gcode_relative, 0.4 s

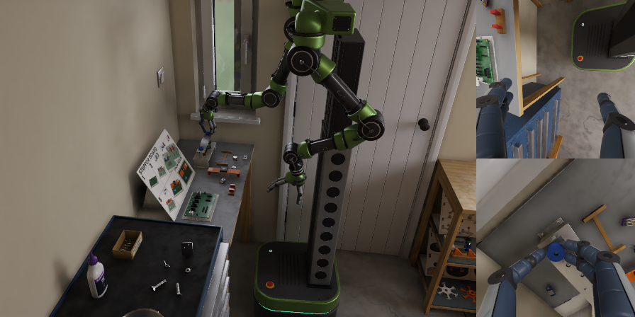R 553 -395 922, -3 2 -100, -81 58 4, 28, tips 0 -24 145, 12 22 147, -12 20 147. L 114 201 927, 38 -11 -92, -92 9 -39, 126, tips 0 75 145, 12 -74 147, -12 -74 147. Base. Camera 201 1791 2083, 7 -85 -52, -100 -8 0

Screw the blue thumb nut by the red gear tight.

T1 G91 G1 X-1.0 Y0.4 Z0.4 A0.3 B0.1 C-33.0 S6.8
T1 M100 (thumb) 0.0 4.1 -0.1
T1 M100 (index) 0.0 -6.0 0.0
T1 M100 (middle) 0.0 0.0 -0.1
